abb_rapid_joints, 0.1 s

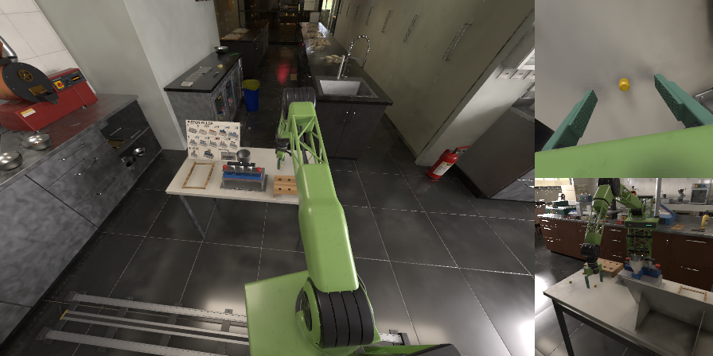R joints 7 67 78 0 35 114, 1008 -122 29, 0 0 -100, -85 53 0, 98. Torso joints 816. Base. Camera 19 179 938, 68 -13 -72, -19 -98 0
MoveAbsJ [7.4,67.2,77.7,0.4,35.2,114.1], vmax, fine, tool0;
g_MoveTo 97.9;
Set_torso [815.7];
Set_base [0.0,0.0,0.0];

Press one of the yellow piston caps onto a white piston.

Set_base [0.0,0.1,0.0];
